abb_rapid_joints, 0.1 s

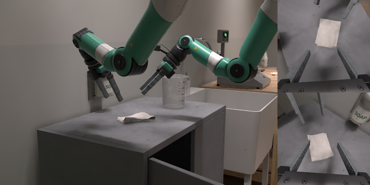R joints -18 17 101 -151 84 -37, 409 59 119, 34 62 -71, 88 -48 0, 80. L joints 14 34 81 -150 115 -83, 424 188 103, 5 -46 -89, -99 -13 1, 80. Torso joints 391. Base. Camera -642 732 325, 84 -52 -17, -53 -85 -1
T_ROB_R: MoveAbsJ [-18.3,17.4,101.5,-151.1,84.0,-37.2], vmax, fine, tool0;
T_ROB_R: g_MoveTo 80.0;
T_ROB_L: MoveAbsJ [13.8,33.5,80.7,-149.5,114.7,-83.4], vmax, fine, tool0;
T_ROB_L: g_MoveTo 80.0;
Set_torso [390.7];
Set_base [0.0,0.0,0.0];

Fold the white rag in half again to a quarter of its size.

Stop;
